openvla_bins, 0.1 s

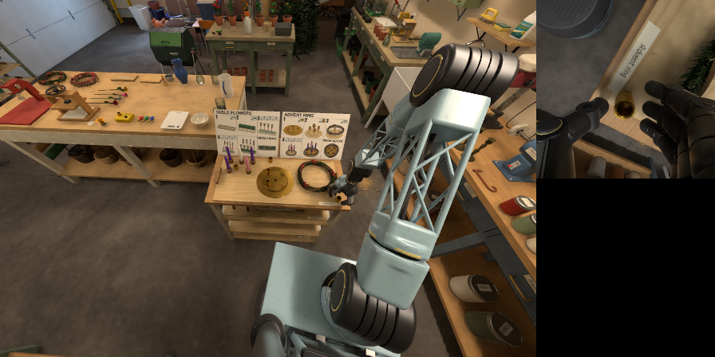R 406 108 1030, 0 56 83, -44 -74 50, 45, tips 0 -35 176, 30 33 178, 0 33 178, -30 33 178. Camera 964, 0 -56 -83

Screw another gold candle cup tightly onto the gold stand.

128 128 128 128 128 128 49 128 131 128 128 125 128 128 125 128 128 125 128
